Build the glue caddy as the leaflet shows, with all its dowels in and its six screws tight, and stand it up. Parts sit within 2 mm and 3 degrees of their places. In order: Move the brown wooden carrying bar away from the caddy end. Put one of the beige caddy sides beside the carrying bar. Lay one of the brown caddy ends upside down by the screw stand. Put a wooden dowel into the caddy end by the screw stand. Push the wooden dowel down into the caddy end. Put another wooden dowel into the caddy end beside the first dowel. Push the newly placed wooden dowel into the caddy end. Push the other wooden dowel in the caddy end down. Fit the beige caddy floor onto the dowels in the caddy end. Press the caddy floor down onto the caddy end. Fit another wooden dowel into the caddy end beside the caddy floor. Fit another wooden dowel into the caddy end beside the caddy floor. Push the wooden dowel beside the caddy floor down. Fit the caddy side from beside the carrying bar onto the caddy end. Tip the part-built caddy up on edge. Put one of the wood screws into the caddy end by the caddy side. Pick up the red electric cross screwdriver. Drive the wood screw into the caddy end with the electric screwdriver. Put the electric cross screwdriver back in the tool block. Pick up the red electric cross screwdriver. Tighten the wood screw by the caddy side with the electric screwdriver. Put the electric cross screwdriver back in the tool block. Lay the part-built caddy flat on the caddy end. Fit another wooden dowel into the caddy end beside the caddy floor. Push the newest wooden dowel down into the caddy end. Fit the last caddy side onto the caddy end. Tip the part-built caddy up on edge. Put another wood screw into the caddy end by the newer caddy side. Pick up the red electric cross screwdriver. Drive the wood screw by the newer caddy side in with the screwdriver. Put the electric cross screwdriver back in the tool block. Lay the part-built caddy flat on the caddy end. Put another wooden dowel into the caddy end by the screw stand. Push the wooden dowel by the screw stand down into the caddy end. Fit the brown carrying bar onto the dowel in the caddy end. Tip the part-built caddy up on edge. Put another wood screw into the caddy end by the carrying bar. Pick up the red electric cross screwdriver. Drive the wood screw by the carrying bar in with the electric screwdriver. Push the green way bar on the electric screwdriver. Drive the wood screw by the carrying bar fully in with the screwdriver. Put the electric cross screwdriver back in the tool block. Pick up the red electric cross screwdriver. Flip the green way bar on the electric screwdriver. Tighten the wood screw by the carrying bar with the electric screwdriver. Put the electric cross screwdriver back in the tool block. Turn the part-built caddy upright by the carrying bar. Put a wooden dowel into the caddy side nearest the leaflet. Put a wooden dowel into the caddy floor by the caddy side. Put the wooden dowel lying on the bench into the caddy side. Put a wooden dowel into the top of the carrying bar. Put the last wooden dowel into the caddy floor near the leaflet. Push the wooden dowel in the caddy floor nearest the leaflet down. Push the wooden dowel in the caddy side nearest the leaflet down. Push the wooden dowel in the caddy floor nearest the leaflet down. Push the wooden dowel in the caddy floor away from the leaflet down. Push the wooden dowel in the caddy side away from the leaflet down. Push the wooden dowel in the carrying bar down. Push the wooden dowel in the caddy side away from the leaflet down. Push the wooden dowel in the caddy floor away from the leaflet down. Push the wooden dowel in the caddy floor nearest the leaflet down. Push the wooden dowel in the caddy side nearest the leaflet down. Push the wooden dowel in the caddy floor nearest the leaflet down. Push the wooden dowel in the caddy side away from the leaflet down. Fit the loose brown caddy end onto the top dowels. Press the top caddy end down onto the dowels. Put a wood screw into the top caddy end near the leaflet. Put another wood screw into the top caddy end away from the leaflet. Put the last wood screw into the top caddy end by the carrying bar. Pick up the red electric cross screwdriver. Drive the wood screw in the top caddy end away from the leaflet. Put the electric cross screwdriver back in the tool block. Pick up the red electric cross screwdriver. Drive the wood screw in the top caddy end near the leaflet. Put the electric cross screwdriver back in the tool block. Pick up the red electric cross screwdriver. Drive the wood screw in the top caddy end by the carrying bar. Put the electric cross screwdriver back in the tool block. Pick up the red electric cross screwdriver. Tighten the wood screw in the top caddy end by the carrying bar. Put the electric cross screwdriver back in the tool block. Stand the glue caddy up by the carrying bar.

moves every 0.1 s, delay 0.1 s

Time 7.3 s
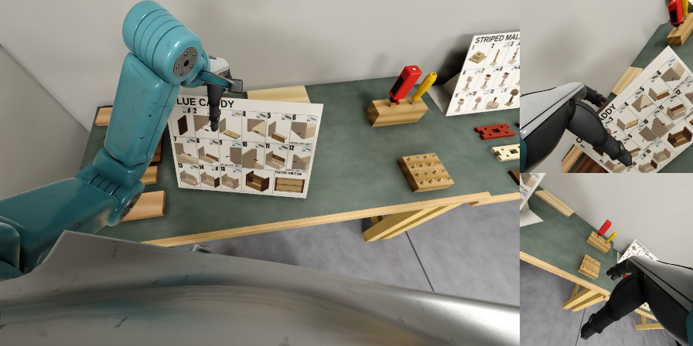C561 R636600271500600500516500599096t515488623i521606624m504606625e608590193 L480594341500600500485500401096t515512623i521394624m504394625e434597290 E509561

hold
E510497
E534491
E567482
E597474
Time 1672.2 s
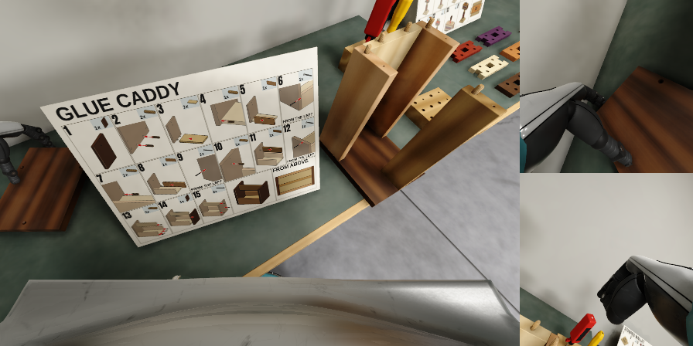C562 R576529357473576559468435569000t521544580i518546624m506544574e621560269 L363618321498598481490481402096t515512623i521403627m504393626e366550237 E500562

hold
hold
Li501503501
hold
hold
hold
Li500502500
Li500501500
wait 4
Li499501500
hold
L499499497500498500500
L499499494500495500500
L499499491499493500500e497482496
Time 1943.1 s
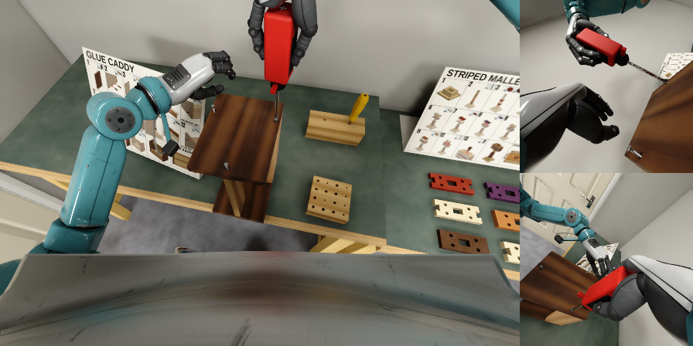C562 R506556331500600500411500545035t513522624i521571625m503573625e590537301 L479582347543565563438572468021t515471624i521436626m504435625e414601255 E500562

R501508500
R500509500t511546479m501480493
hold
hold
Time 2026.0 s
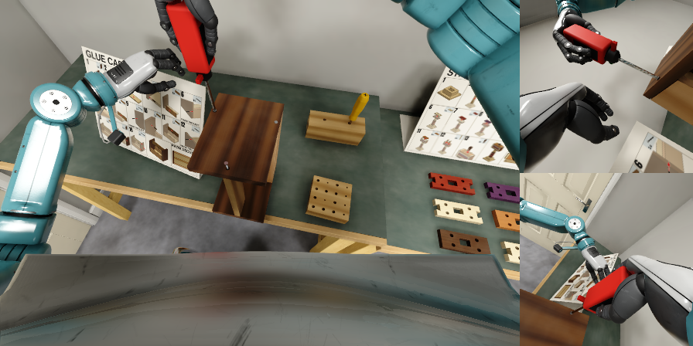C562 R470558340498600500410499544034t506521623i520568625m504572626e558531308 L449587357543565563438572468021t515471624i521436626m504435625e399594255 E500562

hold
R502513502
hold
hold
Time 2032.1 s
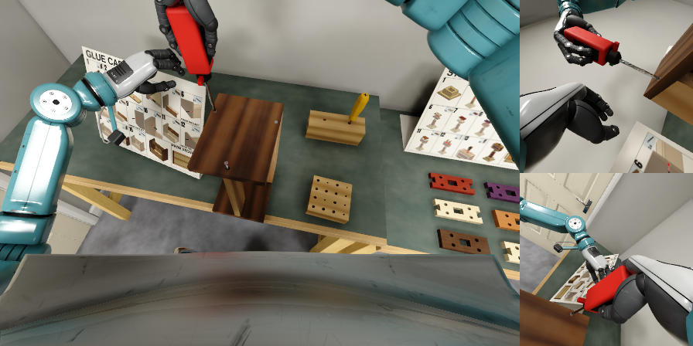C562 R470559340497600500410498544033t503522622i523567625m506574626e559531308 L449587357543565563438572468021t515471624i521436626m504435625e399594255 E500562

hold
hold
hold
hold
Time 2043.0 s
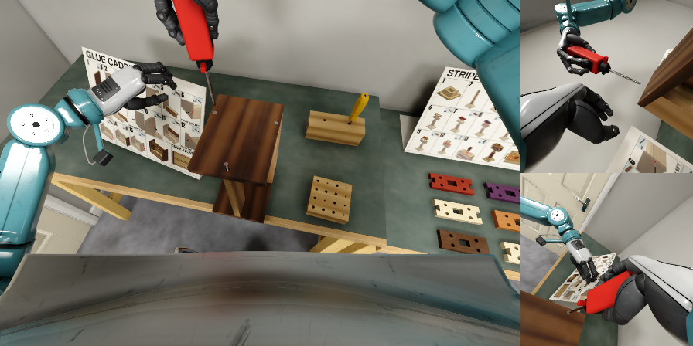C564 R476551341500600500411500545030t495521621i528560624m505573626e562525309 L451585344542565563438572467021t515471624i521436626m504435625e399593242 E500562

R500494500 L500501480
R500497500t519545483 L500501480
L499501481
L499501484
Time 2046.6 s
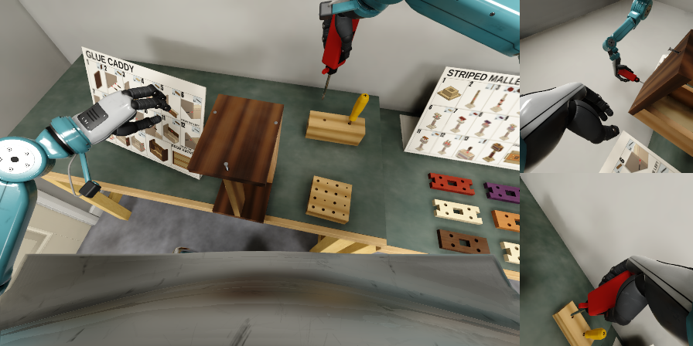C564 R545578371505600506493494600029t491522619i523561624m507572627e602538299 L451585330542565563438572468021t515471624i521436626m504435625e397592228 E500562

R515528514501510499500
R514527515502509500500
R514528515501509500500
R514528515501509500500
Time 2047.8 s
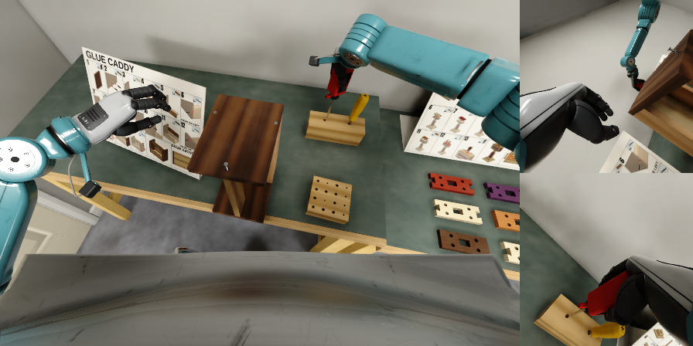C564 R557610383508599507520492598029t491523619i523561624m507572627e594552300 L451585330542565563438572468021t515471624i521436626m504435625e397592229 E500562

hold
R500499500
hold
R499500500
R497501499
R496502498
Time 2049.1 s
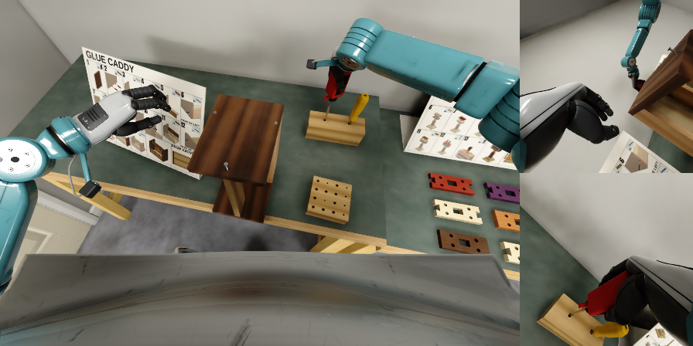C564 R556611383508599507520492598029t491522619i523561624m507572627e594553300 L451585330542565563438572468021t515471624i521436626m504435625e397592228 E500562

R499505500t522531493i497483493m499486495
R500505500t519529494i496484493m499487495
R500508500t518528495i497485494m499487496
R500511500t518527495i498486494m499488496
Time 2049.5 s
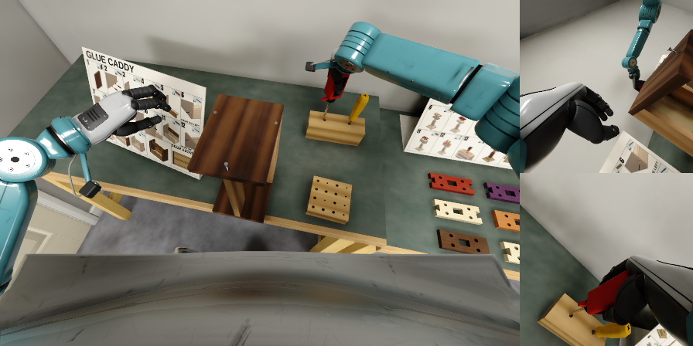C563 R555612383508599507520491598031t494521620i522563624m507572627e593554300 L451585330542565563438572468021t515471624i521436626m504435625e398592229 E500562

R500514499t517526496i499487496m499489497
R501517498m499490497
R501517498t522526497i500488496m498487496
Rt522525497
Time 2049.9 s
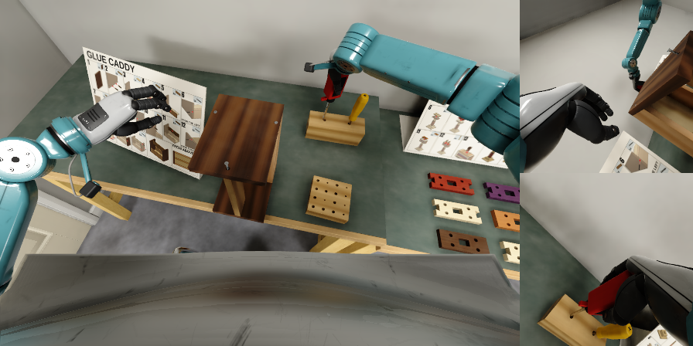C562 R551614382508599508520491597031t493521620i521563624m506571626e588556299 L446587330543565563438572468021t515471624i521436626m504435625e392593228 E500562

R502517498
R502517498499500501500
hold
hold
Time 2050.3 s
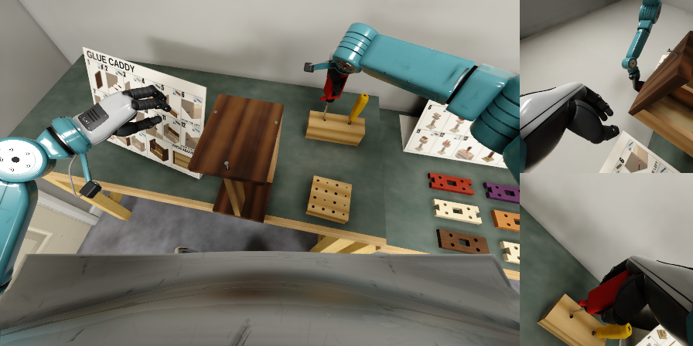C562 R551614382508599507520491598032t496520621i522563624m505571626e588556299 L446587330543565563438572468021t515471624i521436626m504435625e392593228 E500562

hold
hold
hold
hold
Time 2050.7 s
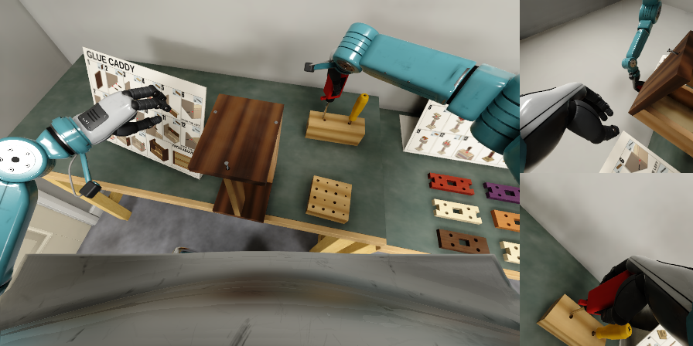C562 R551614382508599508520491597033t496520621i522563624m505571626e588556299 L446587330543565563438572468021t515471624i521436626m504435625e392593228 E500562

hold
hold
hold
hold
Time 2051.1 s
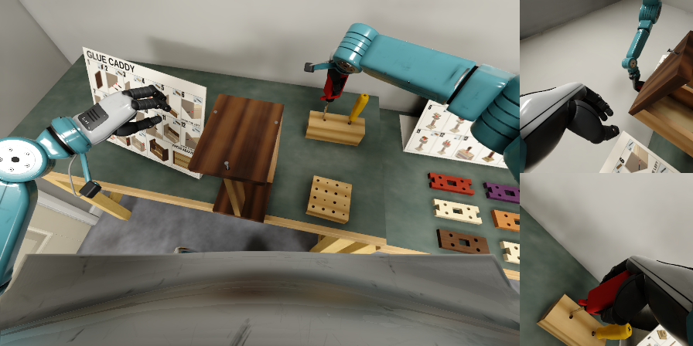C562 R551614382508599508520490597033t496520621i522564624m505571626e588556299 L446587330543565563438572468021t515471624i521436626m504435625e392593228 E500562

hold
hold
hold
hold
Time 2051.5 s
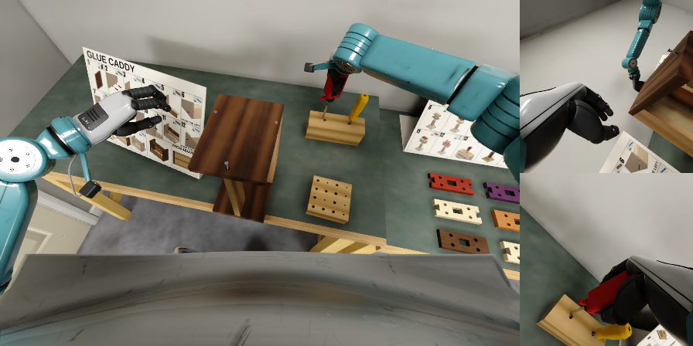C562 R551614382508599508520490597033t496520621i522564624m505571626e588556299 L446587330543565563438572468021t515471624i521436626m504435625e392593228 E500562

hold
hold
hold
hold
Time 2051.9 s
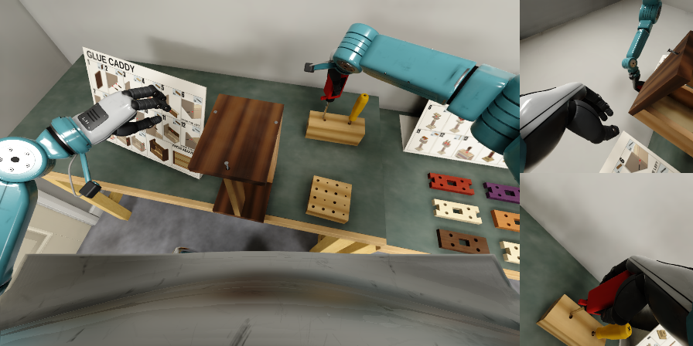C562 R551614382509599508520490597033t496520621i522564624m505571626e588556299 L446587330543565563438572468021t515471624i521436626m504435625e392593229 E500562

hold
hold
R501513497
R501509497
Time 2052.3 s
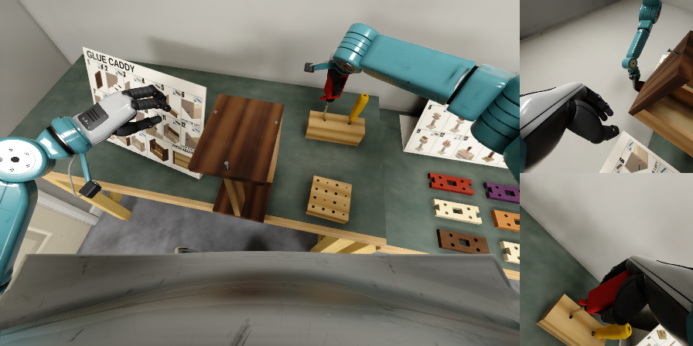C562 R551614382509599508520490597033t497520621i522564624m505571626e588556299 L446587330543565563438572468021t515471624i521436626m504435625e392593229 E500562

R500505499
R499501500
R499498499
R499497499
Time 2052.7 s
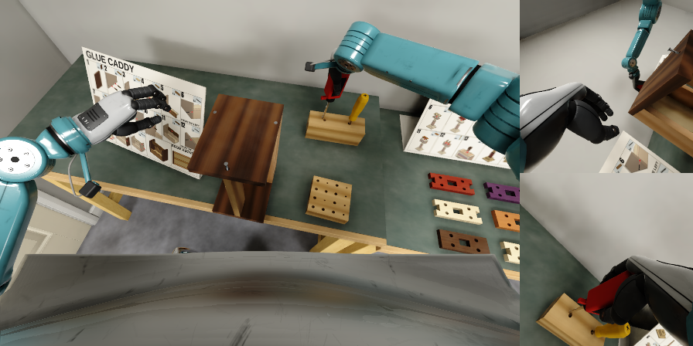C562 R551613382509599507520491598034t500519622i522565625m505571627e588555298 L446587329543565563438572468021t515471624i521436626m504435625e392593228 E500562

R501496500t509527495m500489496
R500496501
Rt504527494m500490496
hold
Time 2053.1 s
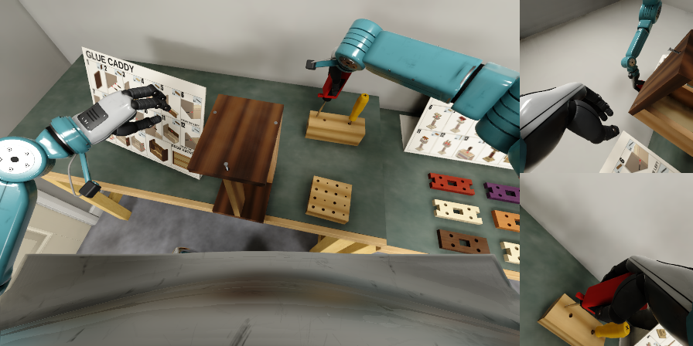C564 R555611383507599507520492598035t506518623i522566625m504570627e593554300 L451585330542565563438572468021t515471624i521436626m504435625e397592229 E500562

hold
R500497499t505526494
R500495499
R501494500t504526494
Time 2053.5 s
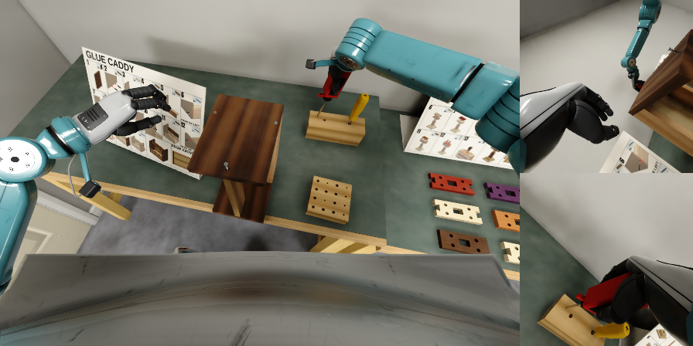C564 R555610383507599507520492598035t503518623i522566625m504571627e594553300 L451585330542565563438572468021t515471624i521436626m504435625e397592229 E500562

R502495500499499499500
R502496500498498498500
R503498500497498497500
R503499500497498497500
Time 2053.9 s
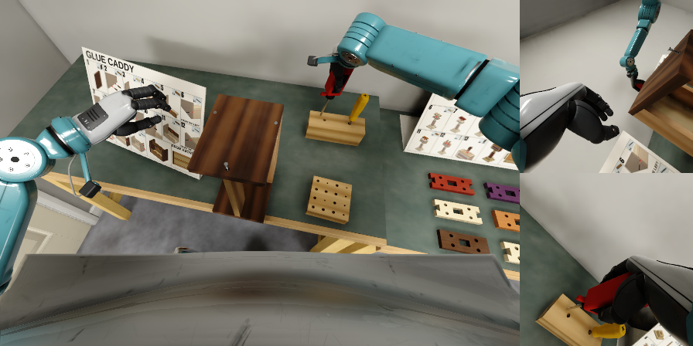C564 R556609383509599506518493598034t500519622i522565625m504571627e594552300 L451585330542565563438572468021t515471624i521436626m504435625e397592229 E500562

R504499501497498497500t505525495
R504499501497498497500
R503499502497498498500
R502500502497499498500
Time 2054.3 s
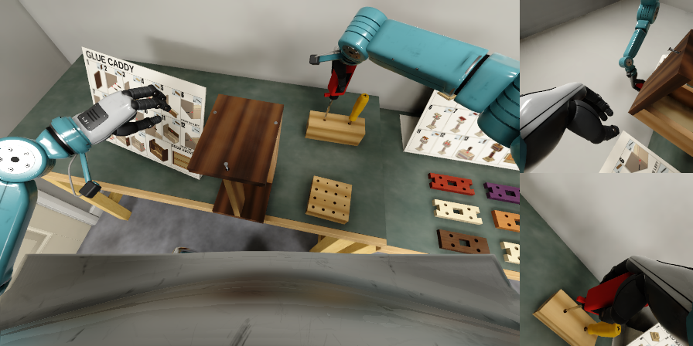C564 R558609383513599501515497599034t498519622i522565625m504571627e592551301 L451585330542565563438572468021t515471624i521436626m504435625e397592228 E500562

R501499501498499498500
R502499500
R502499500499499499500
Re500496501
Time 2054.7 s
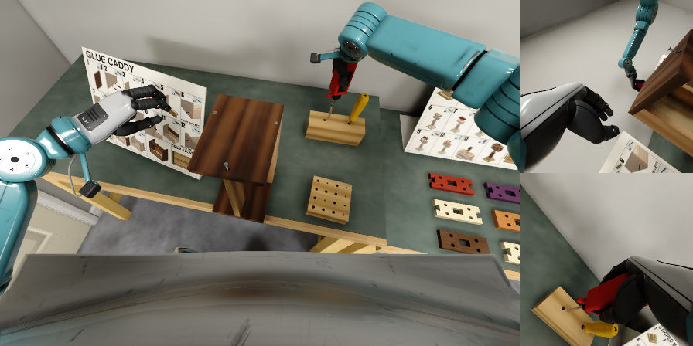C564 R559609384515599499513499599034t498519622i522564625m504571627e592551301 L451585330542565563438572467021t515471624i521436626m504435625e398592228 E500562

hold
hold
hold
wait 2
R499499500t509537489i498480492m501484494
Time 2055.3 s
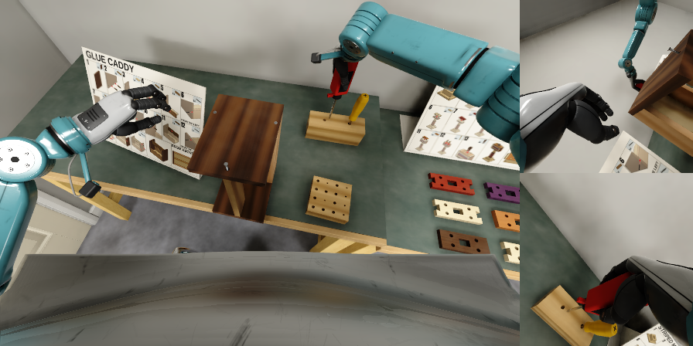C564 R559609384516599498513500599034t498519622i522564625m504571627e591550302 L451585330542565563438572468021t515471624i521436626m504435625e397592229 E500562

R498499500t511546483i498474488m501481492
R496499501i498474488m500480492
R495499501t517547483i499472487m499477491
R494499501t522545485i499475489
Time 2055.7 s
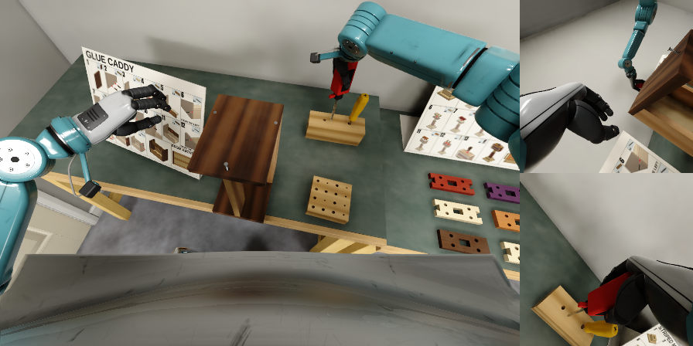C564 R558609384516599498513500599028t489522619i522560623m506571626e590550302 L451585330542565563438572468021t515471624i521436626m504435625e397592229 E500562

R496499501t524545485
R497499501t526546485
hold
Rt527547484i500475488
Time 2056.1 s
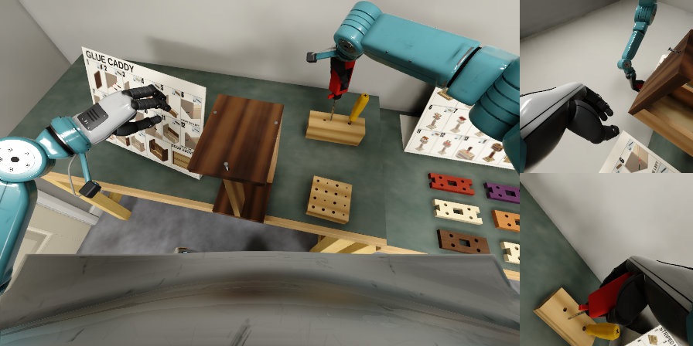C564 R557609384516599498513500599028t488522619i519560624m505570627e589550303 L451585330542565563438572468021t515471624i521436626m504435625e397592228 E500562

hold
hold
Rt526547483i498476488
hold
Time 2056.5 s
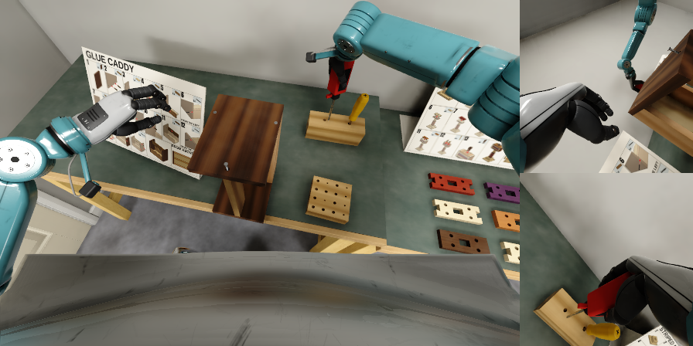C564 R556609384516599498513500599029t491521620i523560624m505570627e589550303 L451585330542565563438572468021t515471624i521436626m504435625e397592229 E500562

hold
R500499500501500501500t527548482i500474487
R501499500502500502500
R503500500503500503500
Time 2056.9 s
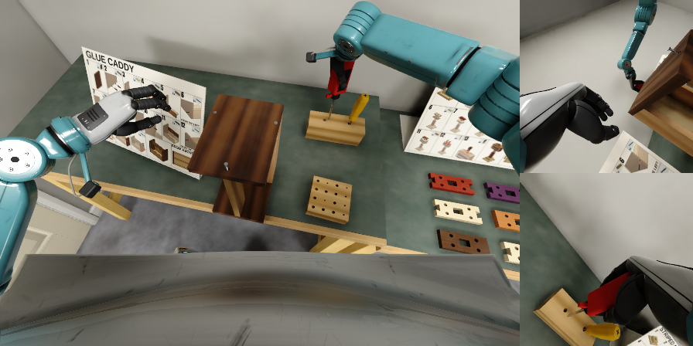C564 R556609385515599499513499599031t493520621i521562624m505570627e590550302 L451585330542565563438572468021t515471624i521436626m504435625e397592228 E500562

R503500501503500503500
R503500501503500504500
R503501500503500504500
R503501499503500503500
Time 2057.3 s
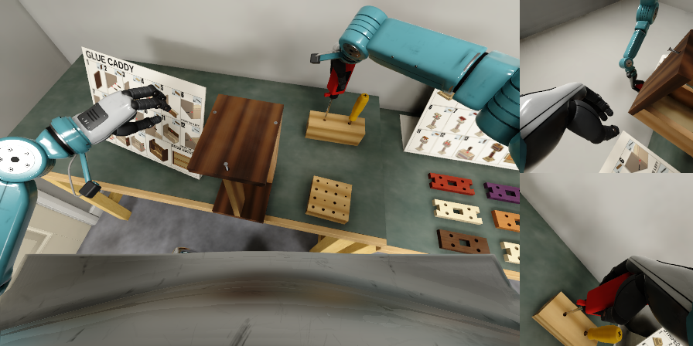C564 R557609385509599504513495599032t496519621i522562625m505570627e593552300 L451585331542565563438572468021t515471624i521436626m504435625e397592229 E500562

R502500499502500503500
R501499500502500502500
R500500500
hold
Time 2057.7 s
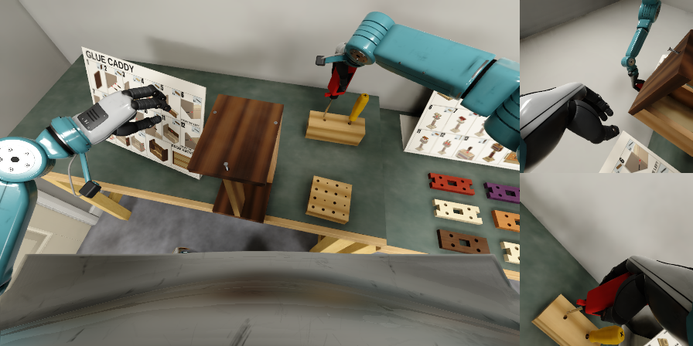C564 R558610385506600507513492599032t496519622i522562625m505570627e595552299 L451585330542565563438572468021t515471624i521436626m504435625e397592229 E500562

hold
hold
R501500498
R503501496
R504502496
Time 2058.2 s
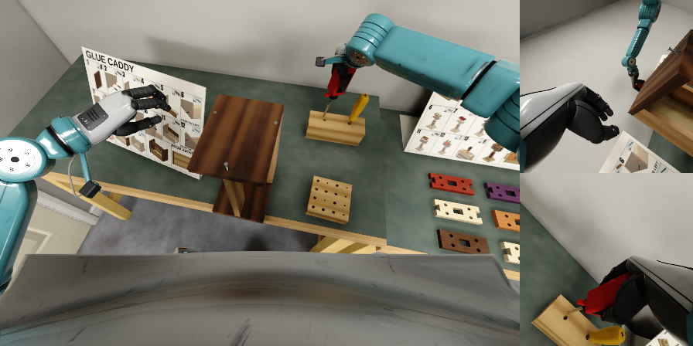C564 R558610385506600507513492599032t496519622i522562625m505570627e596553299 L451585330542565563438572468021t515471624i521436626m504435625e397592228 E500562

R503501497
R501500498
R500499499
hold
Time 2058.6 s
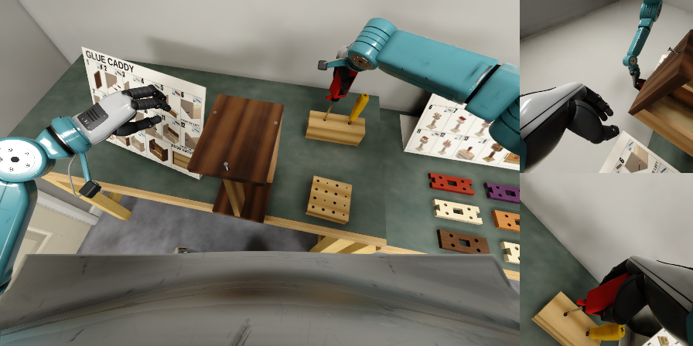C564 R559611383506600507513492599032t496519622i522562625m505570627e597553298 L451585330542565563438572468021t515471624i521436626m504435625e397592229 E500562

hold
R500502500
R500505500
R500506500
R501505501
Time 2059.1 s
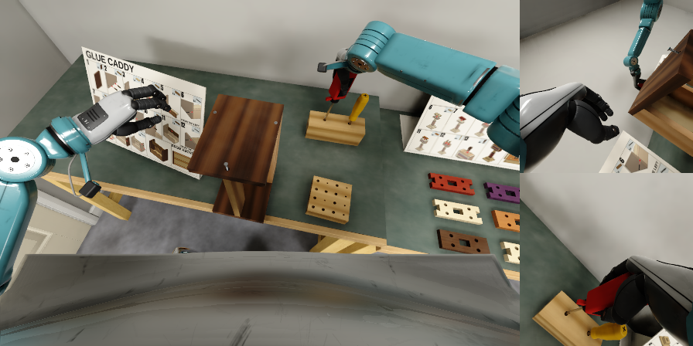C564 R559613384506600507513492599032t496519622i522562625m505570627e597554298 L451585330542565563438572468021t515471624i521436626m504435625e397592229 E500562

hold
Rt523550480
hold
hold
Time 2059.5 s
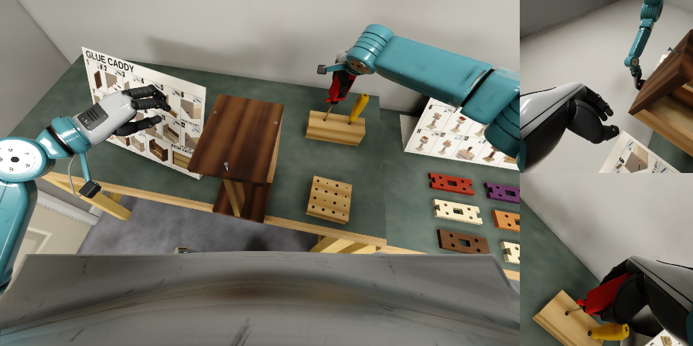C564 R560614384506600507513493599032t496519622i522562625m505570627e596554298 L451585330542565563438572468021t515471624i521436626m504435625e397592229 E500562

R500501500
R500504500
R500505500
R500505501
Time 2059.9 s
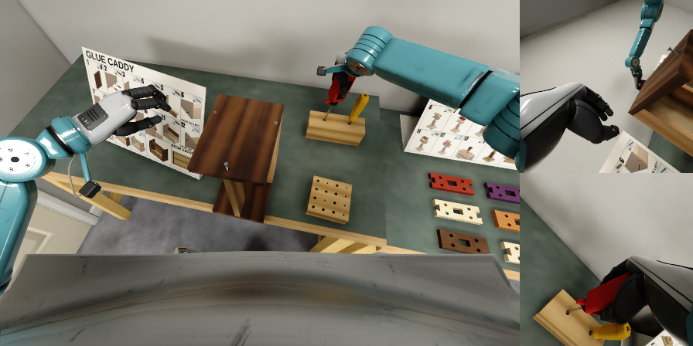C564 R560616384506600507513493599032t497519622i522563625m505570627e596555298 L451585331542565563438572468021t515471624i521436626m504435625e397592229 E500562

hold
R500500500
hold
R500499500501500500500
hold
R500500500t522548482i498474488m500479491
